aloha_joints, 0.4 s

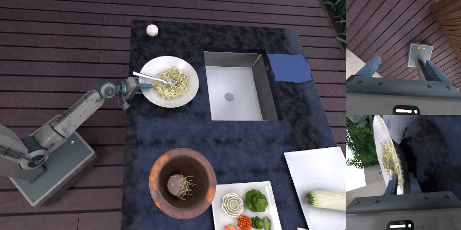R joints 1 11 97 -25 -43 -49, 626 -394 964, 80 -38 -45, -41 20 -89, 26. L joints -11 146 119 139 -55 19, 450 378 1363, 0 0 -100, 0 -100 0, 110. Torso joints 934. Camera 268 -760 1840, 36 20 -91, 68 -73 11
[-0.195, 2.557, 2.085, 2.420, -0.962, 0.338, 1.00, 0.016, 0.193, 1.688, -0.434, -0.753, -0.856, 0.24, 0.934]

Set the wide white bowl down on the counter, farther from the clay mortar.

[-0.196, 2.558, 2.084, 2.422, -0.962, 0.336, 1.00, 0.012, 0.190, 1.687, -0.453, -0.740, -0.845, 0.33, 0.934]
